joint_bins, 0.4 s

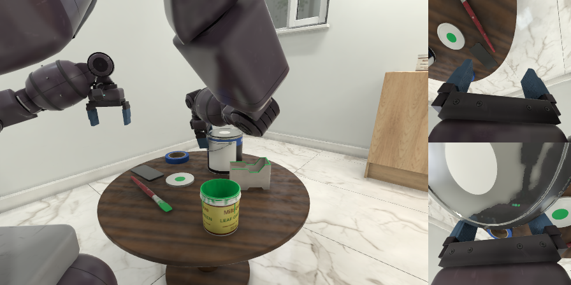R joints 76 46 -22 83 29 -89 -46, 825 -293 550, 20 -19 -96, -95 22 -24, 94. L joints 88 33 -39 111 49 -115 71, 657 19 670, 0 -1 -100, 0 100 -1, 94. Torso joints 5. Camera -69 -290 816, 95 -4 -30, -4 -100 -2

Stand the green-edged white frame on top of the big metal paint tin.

139 121 120 122 123 125 125 228 128 128 128 128 128 128 128 255 128
